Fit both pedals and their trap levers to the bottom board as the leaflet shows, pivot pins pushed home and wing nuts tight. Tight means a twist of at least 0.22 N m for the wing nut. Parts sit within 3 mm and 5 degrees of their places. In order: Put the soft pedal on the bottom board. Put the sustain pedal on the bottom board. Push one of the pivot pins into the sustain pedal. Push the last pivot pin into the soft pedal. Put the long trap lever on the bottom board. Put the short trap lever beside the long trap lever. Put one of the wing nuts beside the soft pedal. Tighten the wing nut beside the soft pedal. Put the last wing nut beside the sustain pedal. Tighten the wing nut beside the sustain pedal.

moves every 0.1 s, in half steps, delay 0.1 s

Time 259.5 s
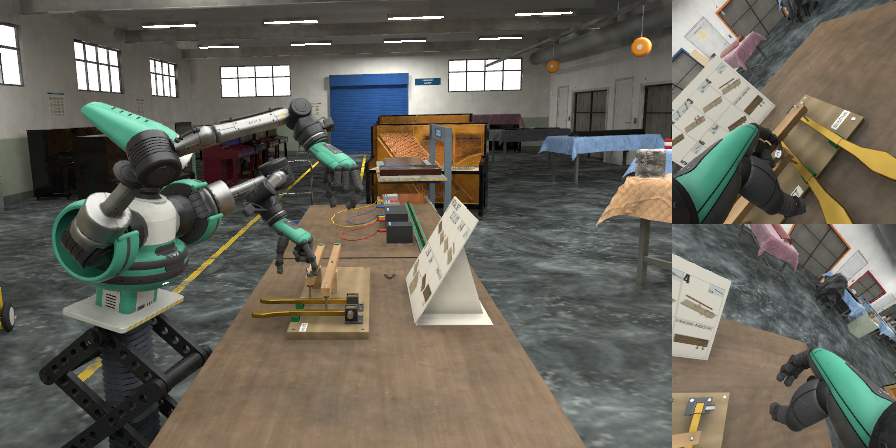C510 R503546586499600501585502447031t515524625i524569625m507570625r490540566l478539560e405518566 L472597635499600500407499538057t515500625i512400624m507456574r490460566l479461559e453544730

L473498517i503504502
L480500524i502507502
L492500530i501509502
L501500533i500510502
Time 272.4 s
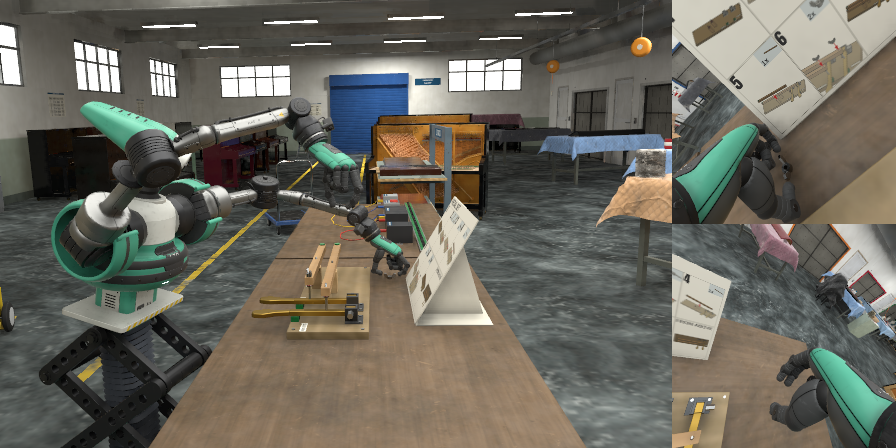C510 R503546587499600501585502447031t515524625i524569625m507570625r490540566l478539560e405518566 L541627720499600500402498520029t516484607i516422608m506457574r490460566l479461559e440561752

R481498479 L500500500498500501500t501495500i501505500
R477498474 Li500505500
R472498471 Lt500498500i500505500
R469498466 Li500502500
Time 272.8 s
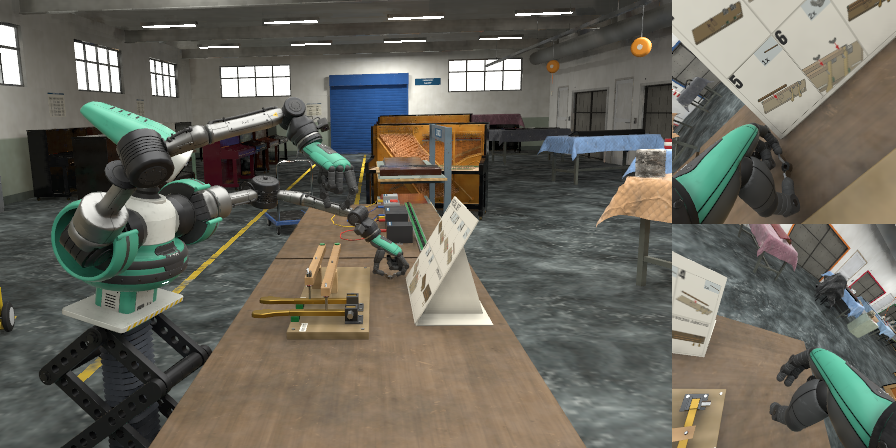C510 R500546583499600501585502447031t515524625i524569625m507570625r490540566l478539560e402518561 L541627720498600500402498520022t517479606i517427608m506457574r490460566l479461559e440561752

R461498459 Lt500500499i501502499
R455500453 Lt500496499i501505498m500500497r500500497l500500498
R452500448e453502457 Lt500493498i501508497
R451498447e450502459 Lm500500497r500500497l501500497
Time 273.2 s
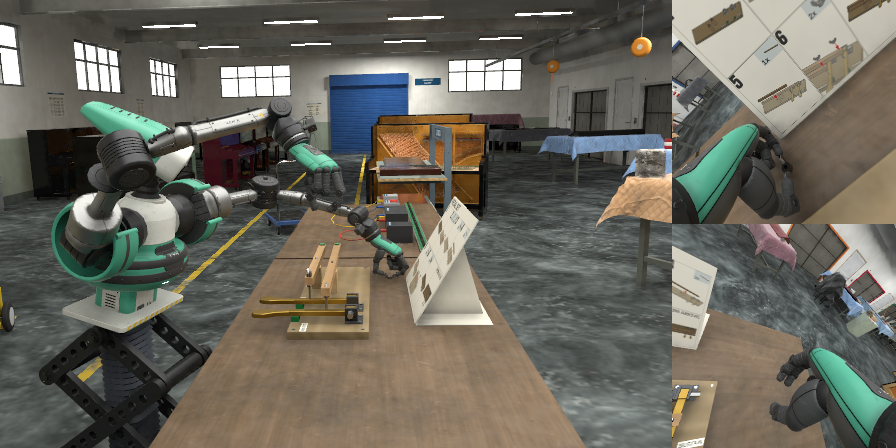C510 R492546575499600501585501447031t515524625i524569625m507570625r490540566l478539560e395518552 L541627720498600500402498520020t517479606i517430607m506457574r490460565l479461559e440561752

R451498447e452512456 Lt501491497i501509497m500500497r500500497
R451496447e458524451 L500496500m500500497r500500497l501500498
R452498448e461526454 L498490501m500500497r500500497l500500498
R452498453e461522461 L497480500m500500497r500500497l500500498
